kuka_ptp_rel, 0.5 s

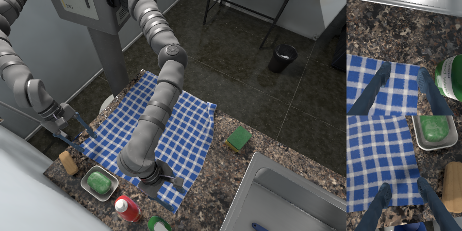R joints 88 -13 -95 52 -98 66 -34, 588 277 46, 10 49 -87, 98 -21 0, 50. L joints 86 51 -92 53 -149 95 54, 654 661 49, 12 52 -85, 97 -22 0, 50. Camera 744 660 774, -46 -14 -87, -36 93 4

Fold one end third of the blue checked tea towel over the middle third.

R: PTP_REL {A1 -2.17, A2 -0.12, A3 -0.73, A4 -0.68, A5 -0.52, A6 -1.73, A7 -0.17}
L: PTP_REL {A1 -2.73, A2 -1.06, A3 0.76, A4 -1.64, A5 0.52, A6 -2.72, A7 1.77}
